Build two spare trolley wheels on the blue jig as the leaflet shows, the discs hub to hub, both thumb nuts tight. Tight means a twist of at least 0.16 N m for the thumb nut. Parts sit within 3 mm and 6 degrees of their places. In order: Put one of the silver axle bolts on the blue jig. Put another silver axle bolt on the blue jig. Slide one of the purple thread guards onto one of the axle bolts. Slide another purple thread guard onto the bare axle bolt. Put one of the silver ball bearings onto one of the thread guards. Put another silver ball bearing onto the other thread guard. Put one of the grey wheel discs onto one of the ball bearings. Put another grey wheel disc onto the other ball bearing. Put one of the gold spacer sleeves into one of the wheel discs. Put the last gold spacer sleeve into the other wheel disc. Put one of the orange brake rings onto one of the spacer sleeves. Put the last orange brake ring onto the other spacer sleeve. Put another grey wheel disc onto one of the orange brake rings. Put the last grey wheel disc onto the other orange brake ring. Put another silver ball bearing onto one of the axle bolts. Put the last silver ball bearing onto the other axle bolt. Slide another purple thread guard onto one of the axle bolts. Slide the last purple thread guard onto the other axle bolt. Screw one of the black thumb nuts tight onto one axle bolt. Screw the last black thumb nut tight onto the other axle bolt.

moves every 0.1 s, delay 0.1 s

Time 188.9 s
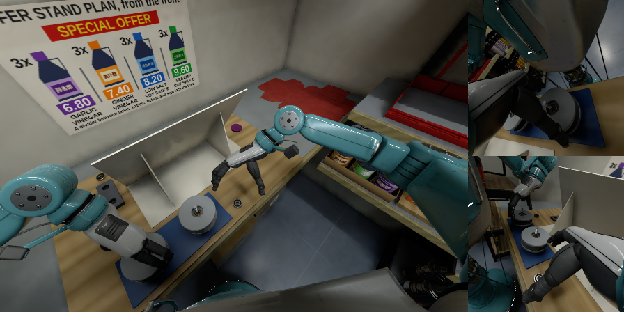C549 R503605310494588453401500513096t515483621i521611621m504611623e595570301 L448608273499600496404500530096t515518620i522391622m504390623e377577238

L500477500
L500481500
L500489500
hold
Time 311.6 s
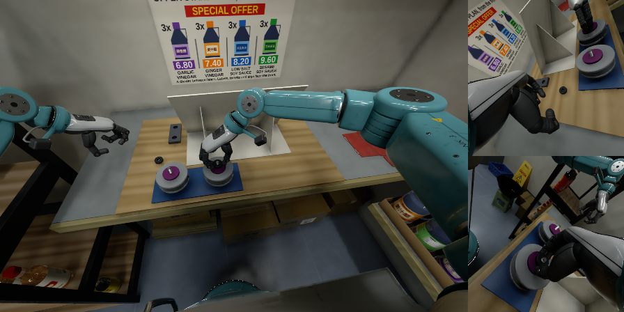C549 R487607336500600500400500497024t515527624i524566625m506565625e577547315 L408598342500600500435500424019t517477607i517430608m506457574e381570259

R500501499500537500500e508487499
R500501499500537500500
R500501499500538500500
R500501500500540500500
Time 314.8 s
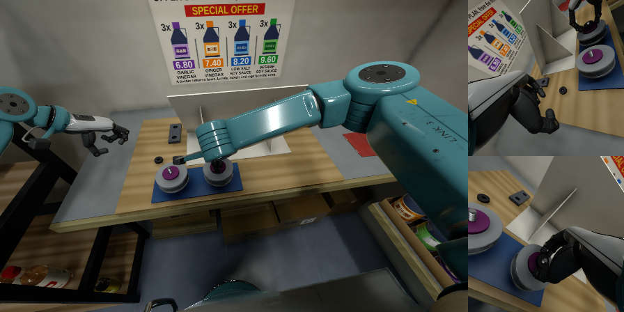C549 R487607335500600500487500599037t515521624i524573625m507573625e559540317 L408597342500600500435500424019t517477607i517430608m506457574e381569258

R500500500499447501500
R500500500499449501500e528489495
R501501501499457501500
R500500502499464501500
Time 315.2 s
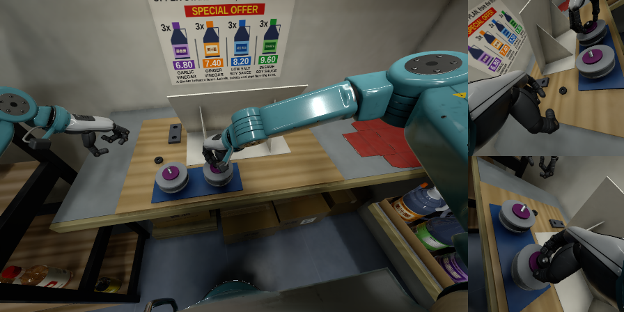C549 R487608335501600500422500563037t515521624i524573625m507573625e575536315 L408597342500600500435500424019t517477607i517430608m506457574e381569258

R500500502499468500500t500502500i500499500m500498500
R500500501500470500500t500505500i500495500m500495500
R499500501501470500500
R499500501500470501500t500505500i500495500m500495500e501533501
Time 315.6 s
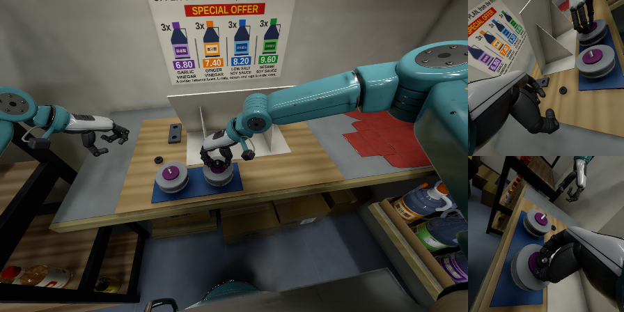C549 R488607335500600500402500522032t515523624i524570625m507570625e576533315 L408597342500600500435500424019t517477607i517430608m506457574e381569258

R500500500500467500500t500504500i500495500m500495500
R501501500500460500500t500499500i500495500m500495500
R500500500500458500500t499504499i499499499m500499499
R500500500500473501500t500511497i499496498m500497498
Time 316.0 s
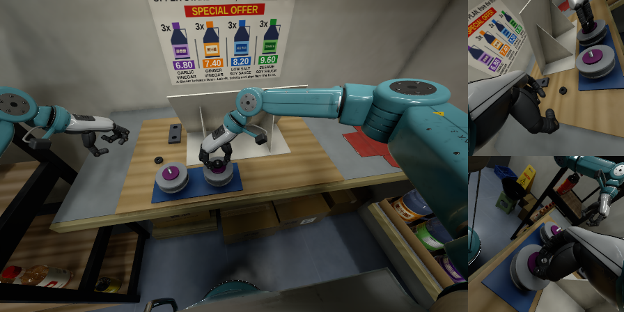C549 R487607336500600500405500470027t516524625i524566626m506566626e574546315 L408598342500600500435500424019t517477607i517430608m506457574e381570259

R500501500500490500500t501519495i499493498m500495498
Rt501519495i499492498m500493498
R500500500500504500500i499491498
R500500500501522500500t500517495m499492497
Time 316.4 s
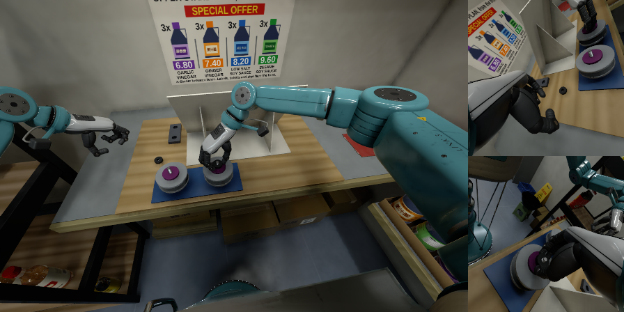C549 R487608336500600500411500455024t516527624i524567625m507566625e569549316 L408598342500600500435500424019t517477607i517430608m506457574e381570258

R500500500501538499500e525479497
R500500500500540500500i498491498e518469498
R500500500500535501500
R500500500500531500500e501469499
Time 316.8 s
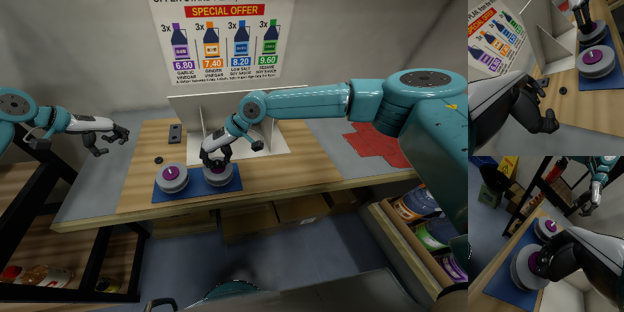C549 R487608336500600501400500502024t515527624i524566625m506566625e576542315 L408598342500600500435500424019t517477607i517430608m506457574e381570259

R500500500499530500500e495470499
R500501500499530500500
R500500499499530500500
R500500500500532500500
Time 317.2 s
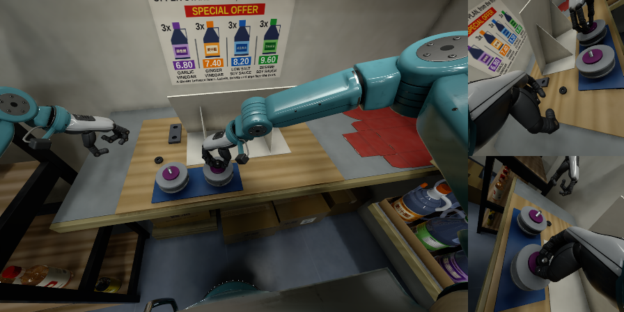C549 R488608335501600500410501544024t514527624i524566625m506566625e575531315 L408598342500600500435500424019t517477607i517430608m506457574e382570259

R500501501500540500500
R500500501500548500500e479512505
R499500501500552500500
R499500500501552500500e461508504
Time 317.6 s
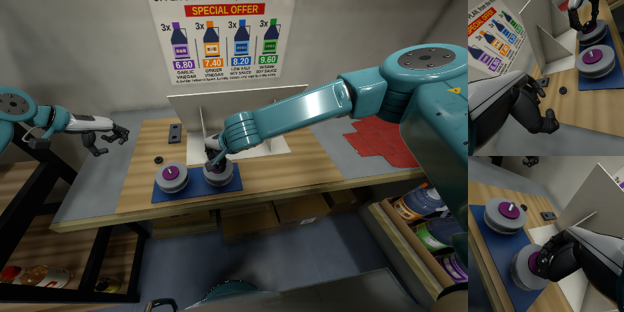C549 R488607335500600499452501588024t514527624i524566625m506566625e571534316 L408597342500600500435500424019t517477607i517430608m506457574e381569258

R500500500500552500500
R500500500500550500500t503517495i499491497e457509499
R500500500500545499500
R500500500500539499500
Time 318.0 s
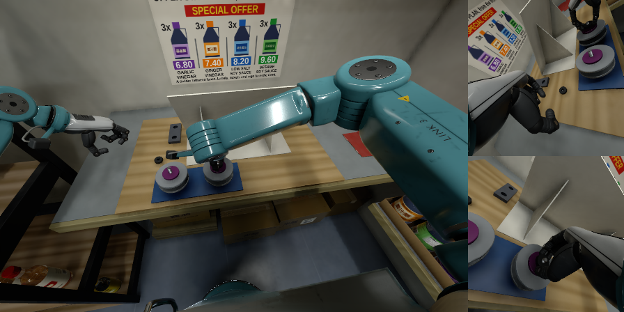C549 R488607336500600500530500595024t514527624i524566625m506566625e551540316 L408597342500600500435500424019t517477607i517430608m506457574e382569258

R500500500500536500500
R500500500500532500500e474508494
R499500499500520500500
hold
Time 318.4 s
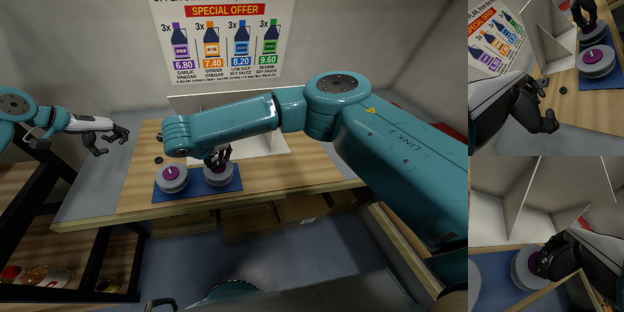C549 R488608336500600500567500575024t515527624i524566625m506566625e542544315 L408598342500600500435500424019t517477607i517430608m506457574e382570258

R500500500
hold
R500500500500503500500
R500500500500515500500
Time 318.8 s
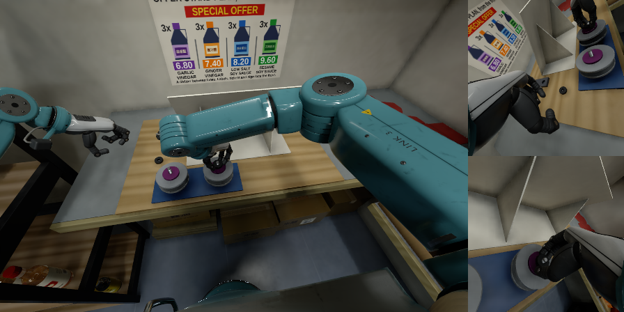C549 R487608336500600500569500573024t515527624i524566625m506566625e541544314 L408598342500600500435500424019t517477607i517430608m506457574e382570258

R500500500500526500500
R500500500500532500500
R500500500500530500500
R500500500500518500500
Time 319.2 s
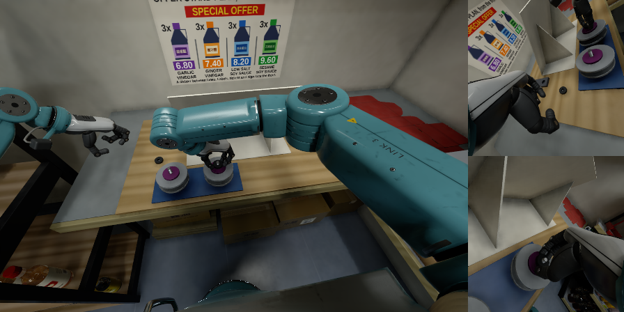C549 R488608336500600500591500542024t515527624i524566625m506566625e535547312 L408598342500600500435500424019t517477607i517430608m506457574e382570258

R500500500500506500500
R500500500500501500500
hold
R500500500500499500500t502512497i499493498m500495498
R500500500500496500500t501504500i500498500m500498500
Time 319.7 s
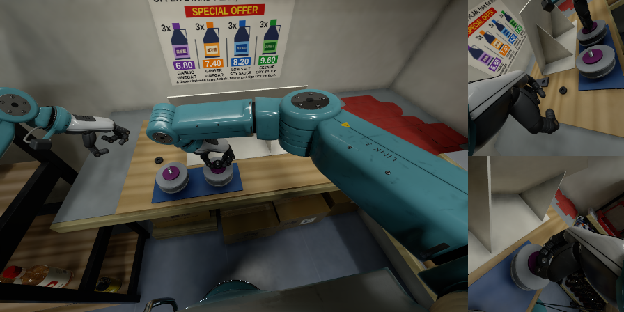C549 R487608336500600500595500532024t515527624i524566625m506566625e532549311 L408598342500600500435500424019t517477607i517430608m506457574e382570258

R500500500500492500500t500499500i500501500m500501500
R500500500500490500500t500499500i500501500m500502500
R500500501500489500500t499498500i500502500m500502500
R500500500500482500500t499498500i500502500m500503500
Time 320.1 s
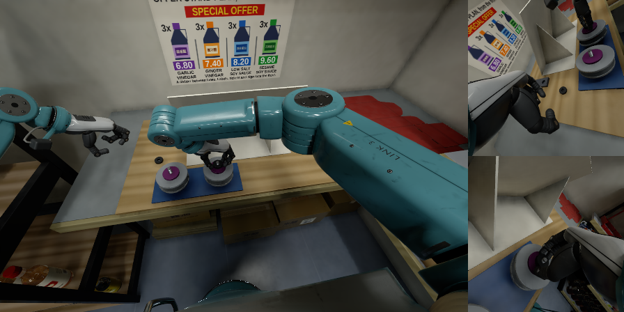C549 R488608336500600500591500541027t515525624i525567625m506567625e534548312 L408598342500600500435500424019t517477607i517430608m506457574e382570258

R500500500500472500500t499496500i500505500m500505500
R500500500500462500500t500497500e524486508
R500500501500455500500i499503500m501503500
R501500500500452500500
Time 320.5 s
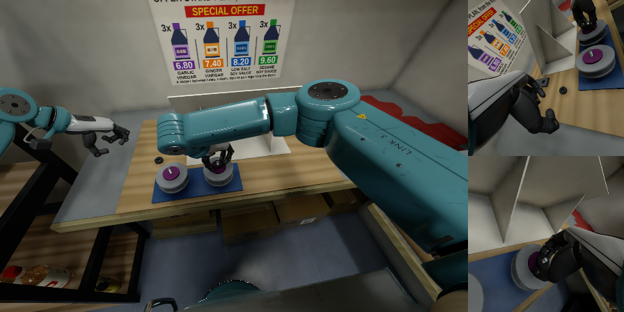C549 R487608336500600500568500573035t515522624i525572625m506572625e541545314 L408598342500600500435500424019t517477607i517430608m506457574e382570258

R501500500499452500500t500499500e539486506
R500500500499452500500
R500500500500452500500e540489501
R500500500500451501500
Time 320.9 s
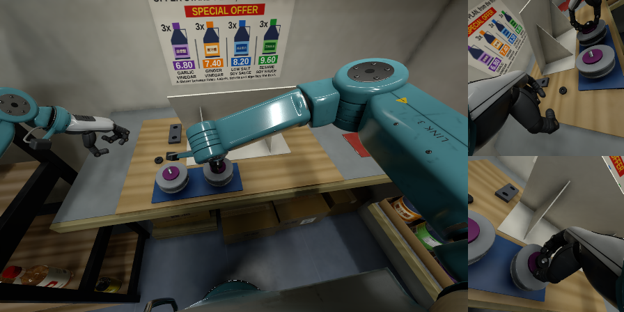C549 R487608336500600500504500600037t515521624i524572625m507573625e556539317 L408598342500600500435500424019t517477607i517430608m506457574e382570258

R500500500499451501500t500504500i500497500m500497500e539492497
R500500500499452500500t500505500i500495500m500495500
R500500501499454500500t500505500e524487495
R500500501499461501500t500505500i500501500m500496500
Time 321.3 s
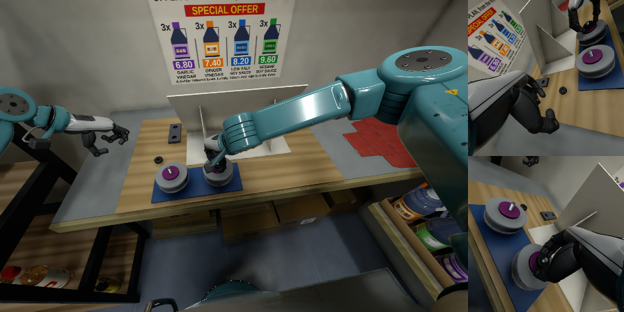C549 R487607335501600500437500578032t515523624i524570625m506570625e572535315 L408597342500600500435500424019t517477607i517430608m506457574e381570258

R501500501500468501500t501500500m500496500e503482497
R500500501500472501500t500501500i500499500m500499500
R499500502500480500500t501507498i500494499m500498499
R499500501500491500500t500509498m500498499
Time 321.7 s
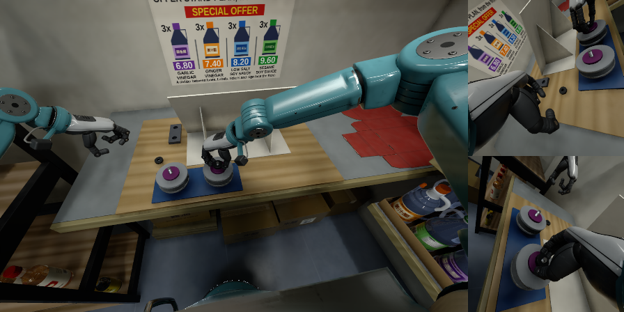C549 R488608335500600500407500537029t516525625i524570625m506567625e574529314 L408598342500600500435500424019t517477607i517430608m506457574e382570259

Rt500510498i500495499m500496499
Rt500510498
R500500500500507500500t500511497i499495499m500495498e502502500
R500500499500518500500t500512497i499494499m500494498e504511501
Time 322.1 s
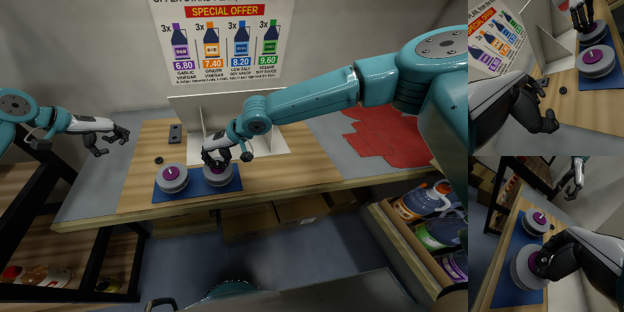C549 R487608336500600500405500530026t516527624i524567625m506567625e574529315 L408598342500600500435500424019t517477607i517430608m506457574e382570258

R500500500500527500500t501513497
R500500501500532500500t502514497i499494499m500493498
R500500501500534500500t503515496i499493498
R499500500500535501500t503516495m499492497
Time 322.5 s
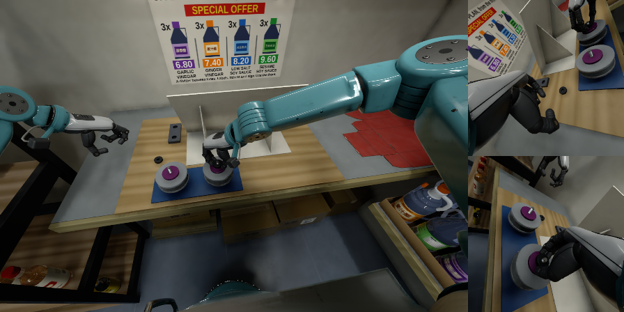C549 R488607335500600500420500560025t514527624i524566625m507567625e575532315 L408597342500600500435500424019t517477607i517430608m506457574e381569258

R499500500500531501500t503517495i499492498m499491497
R499500500500518500500t504518495
Ri498492498
R500500500500501500500t504517495i498493498m500492497
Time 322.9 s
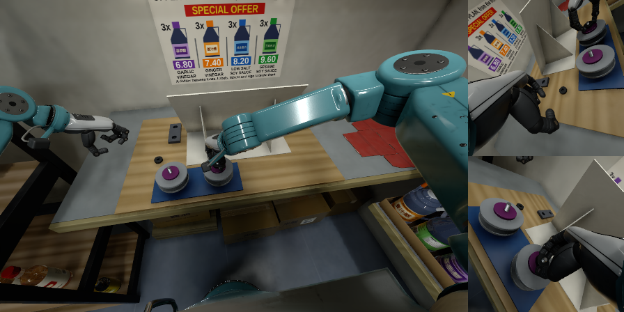C549 R488607335499600500451500587024t514527624i524566625m506566625e570536316 L408597342500600500435500424019t517477607i517430608m506457574e381569258

Rt503512497i499495499m500494498
hold
R500500500500504500500
R500500500500516500500
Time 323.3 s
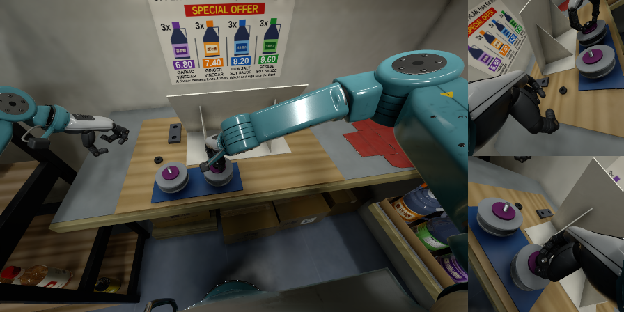C549 R488607335499600500451500587024t515527624i524566625m506566625e570536316 L408597342500600500435500424019t517477607i517430608m506457574e381569258

R499500500500528499500e476501502
R499500500500533499500t503513497
R499500500500529500500t503515496i498493498m500493497
R500500500500517500500t505517495i498492498m500492497
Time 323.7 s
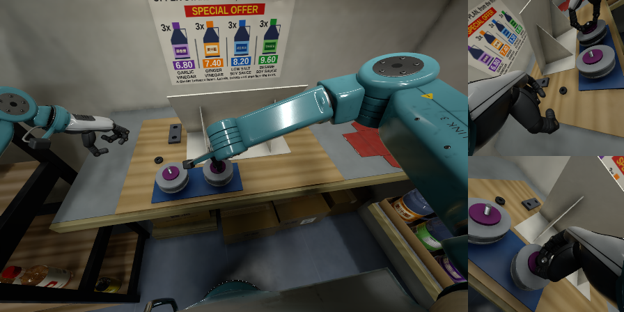C549 R488608335500600500483500599024t514527624i524566625m506566625e562538317 L408597342500600500435500424019t517477607i517430608m506457574e382570258

Rt506518495m500491497
Rt507518495
hold
Rt505512497i499495498m499494498
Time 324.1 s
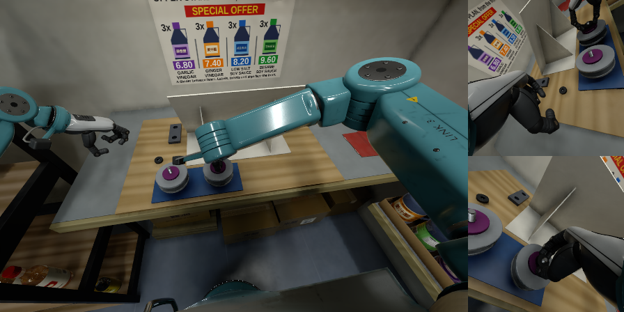C549 R487608335500600500498500600024t513527624i524566625m507566625e559539317 L408598342500600500435500424019t517477607i517430608m506457574e381570258

R500500501500496500500t501503500i500499500m500499500
R500500500500492500500t500499500i500501500m500501500
R500500500500491500500t500499500i500502500m500502500
R500500500500492500500t500499500i500502500m500502500
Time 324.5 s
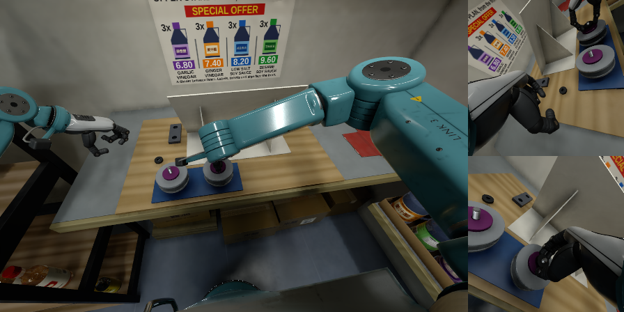C549 R487608335500600500488500599027t512525624i524567625m506568625e561539317 L408598342500600500435500424019t517477607i517430608m506457574e381570258

R500500500500495500500t500498500i500503500m500503500
R500500500500493500500t501495500i500505500m500505500e507495500
R500500501500479500500t502495500m500504500
R500500500500466500500t503506500i500495500m500495500
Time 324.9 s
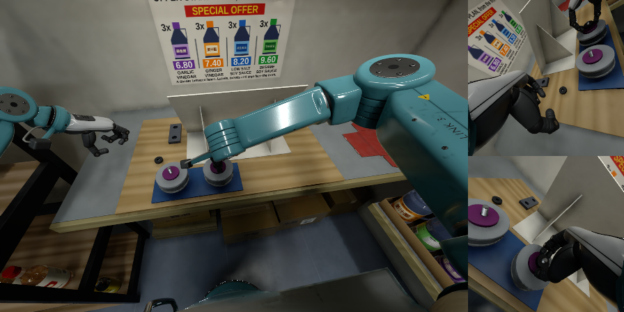C549 R487607335500600500477500597034t513522624i524571625m506572625e563538317 L408598342500600500435500424019t517477607i517430608m506457574e382570258

R501500500500460500500t502507500i500495500m500495500e529493496
R501500500500464501500m500495500
R500500501500479501500t501500500i500495500m500498500
R500500500499492500500t500509498i499496499m500496499
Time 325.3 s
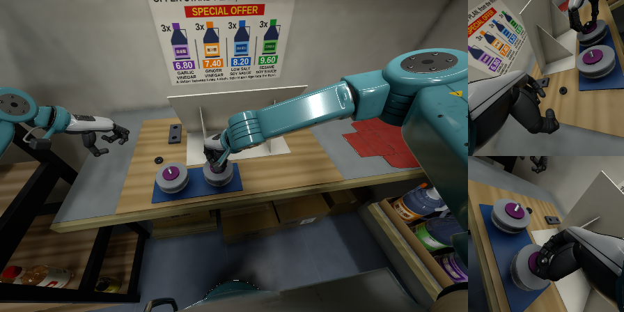C549 R487608336500600500432500574027t516526625i524567625m506568626e573536316 L408598342500600500435500424019t517477607i517430608m506457574e381570259

Rt501522493i498490497m500490496
R500500500500501500500t502534487i498486495m499486494
R500500500500504500500t503533487i498485495m499485494
R500500500500510500500i498484495
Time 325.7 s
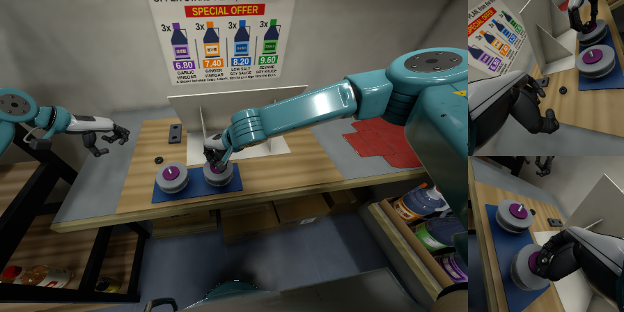C549 R488608336500600500431500572023t516528624i524566625m506566625e574535315 L408598342500600500435500424019t517477607i517430608m506457574e381570258

R499500500500520500500m500484493
R499500500500528500500e482503503
R500500500500531500500
R500500501501531500500
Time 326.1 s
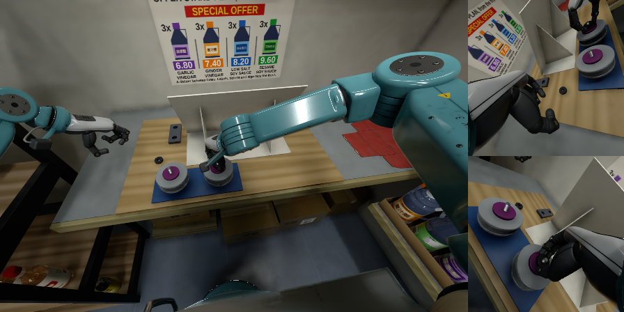C549 R487608335500600499461500592022t511528624i525564625m507567625e567537316 L408598342500600500435500424019t517477607i517430608m506457574e382570259

R501500501500532500500
R501500501500529500500t510532487i496487495e475503501
R501500501500517499500
Rt514532487
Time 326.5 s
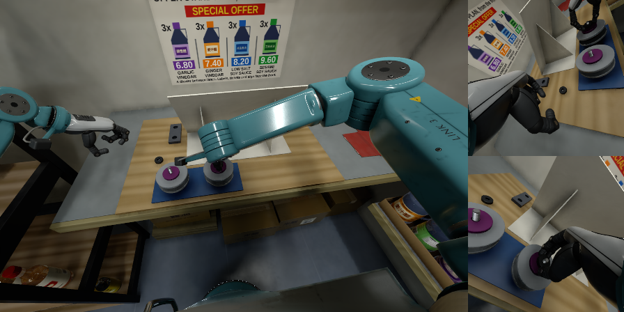C549 R487608335499600500496500600022t508529623i525563625m507568625e560539317 L408598342500600500435500424019t517477607i517430608m506457574e382569258

hold
hold
Rt515532487i497486495m498482492
R501500501500500500500t510522493i498491497m499488495
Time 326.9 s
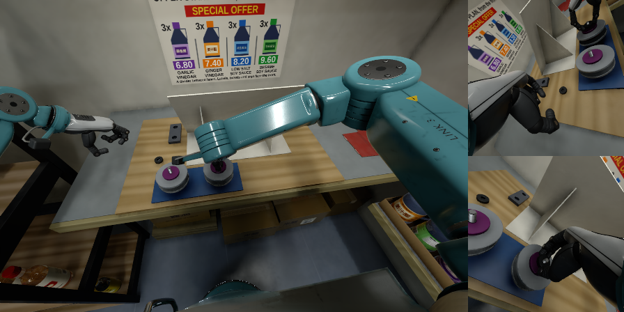C549 R487608335500600500498500600022t509529624i524564625m507568625e558539317 L408597342500600500435500424019t517477607i517430608m506457574e382570258

R501500501500496500500t502505499i499498499m500497499
R501500500500492500500t499500500i500501500m501501500
R501500500500491500500t499499500i500501500m500502500
R501500500500492500500t500499500i500502500m500502500
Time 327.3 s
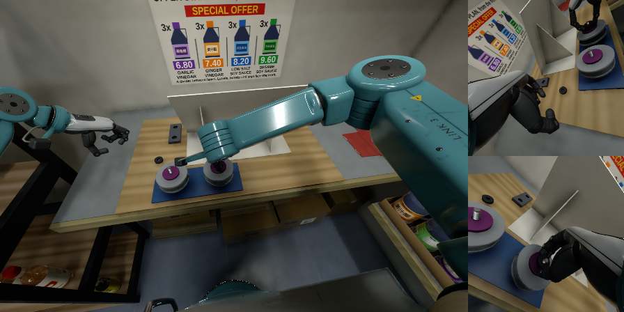C549 R487608335500600500491500600026t509526624i525565625m507569625e560538317 L408597342500600500435500424019t517477607i517430608m506457574e382570258

R501500501500494500500t500499499i500503500m500503500
R501500501500493500500t502493500i500507500m500506500
R500500500500483500500t504493500i499508500m500504500
R500500499500472500500t506504501i499497501m499495500e522494498
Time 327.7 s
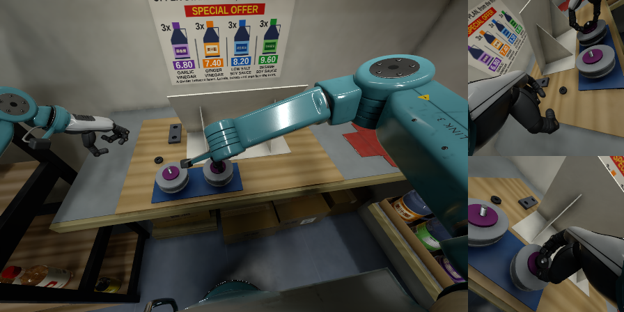C549 R488607336500600500479500598034t510522624i525570625m507573625e563538317 L408597342500600500435500424019t517477607i517430608m506457574e382570258

R500500500500468500500t505506500i499496500m499495500
R500500500500471500500t503506500m499495500
R500500500500483501500t501500500i500494500m500495500
Ri500496500m500495500
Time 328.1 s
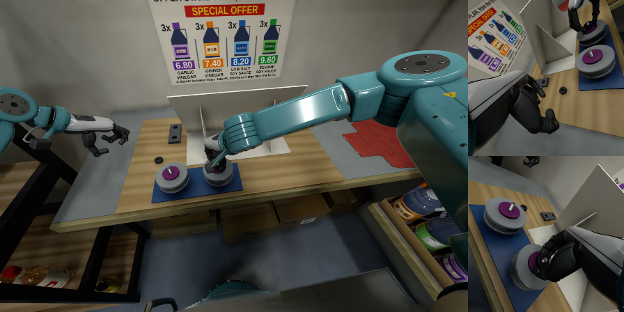C549 R488608336500600501441500581028t515525624i524568625m506569625e571536316 L408598342500600500435500424019t517477607i517430608m506457574e381570258

R500500500499499500500i500501500m500495500
R500500500499501500500t501510498i499498499m500497499
R500500500500504500500t502524493i499492497m500493496
R500500500500509500500t503530490i498487496m499489494
